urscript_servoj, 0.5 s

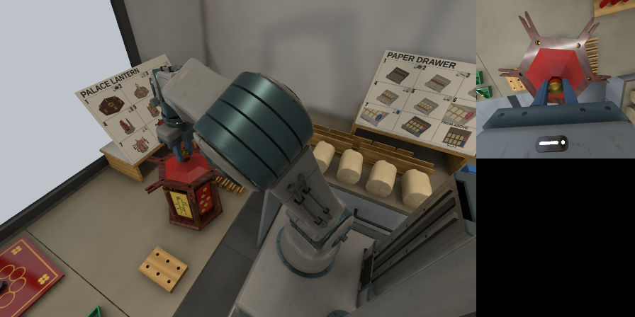R joints 113 -32 92 112 35 70 -28, 470 -5 1073, 1 -1 -100, -12 -99 0, 27. Torso joints 513. Base. Camera 101 339 1525, 34 -63 -70, -87 -49 1
servoj([1.9786, -0.5618, 1.5972, 1.9619, 0.6027, 1.2168, -0.4847])
rq_move(193)
set_torso([0.513])
set_base([0.000, 0.000, 0.0000])

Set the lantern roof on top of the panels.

servoj([1.9906, -0.5666, 1.6119, 1.9710, 0.6114, 1.2025, -0.4920])
rq_move(255)
set_base([0.000, 0.000, -0.0002])
